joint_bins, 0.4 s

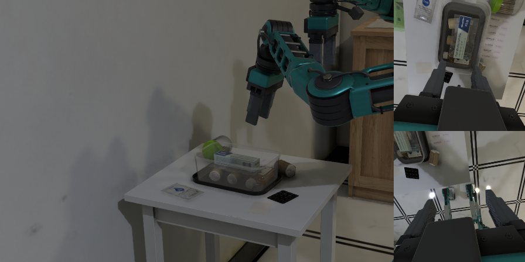R joints 93 19 -73 85 -88 108 -113, 469 -56 281, 0 0 -100, 0 -100 0, 94. L joints 74 24 -63 81 61 -97 45, 573 118 182, 26 -2 -97, -7 -100 0, 49. Torso joints 55. Camera 11 1393 610, 47 -82 -32, -87 -49 -4

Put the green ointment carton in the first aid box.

done
